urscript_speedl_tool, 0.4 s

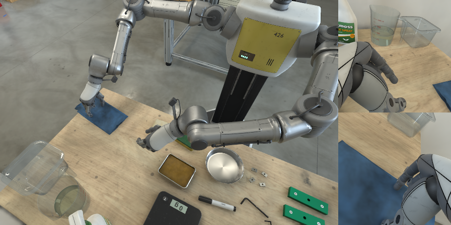R -351 743 567, 0 100 0, -57 0 -82, 39, tips 12 13 134, 16 89 135, 7 47 80, -11 44 71. L -93 644 366, -53 71 47, 62 -5 78, 17, tips 15 -28 134, 17 -74 135, 7 -47 80, -11 -44 72. Camera 759, 1 80 60, 100 -1 0

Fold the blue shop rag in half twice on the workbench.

speedl(in_tool([-0.053, 0.009, -0.001, 0.00, -0.01, 0.00]), a=5) # right
rq_move(181) # right
set_thumb([0.001, 0.019, 0.000]) # right
set_index([0.003, -0.022, -0.003]) # right
set_middle([0.000, 0.000, -0.008]) # right
set_ring([0.000, 0.000, -0.005]) # right
speedl(in_tool([0.000, 0.000, 0.000, 0.00, 0.00, 0.00]), a=5) # left
rq_move(214) # left
set_thumb([0.000, 0.000, 0.000]) # left
set_index([0.000, 0.000, 0.000]) # left
set_middle([0.000, 0.000, 0.000]) # left
set_ring([0.000, 0.000, 0.000]) # left
